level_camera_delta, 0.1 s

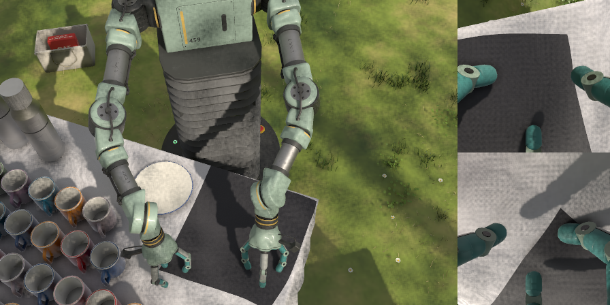R -221 1254 446, 17 96 -24, 38 16 91, 58, tips 0 -38 147, 31 17 146, -33 19 147. L 35 1250 441, -7 82 -56, -7 -57 -82, 80, tips 0 48 147, 42 -23 147, -42 -24 147. Camera 1278, -4 83 56, 100 5 0

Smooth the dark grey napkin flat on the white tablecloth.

R496486501500500500504t500500500i505502502m500500500 L500490499500500501502t500500500i500497501m500501500
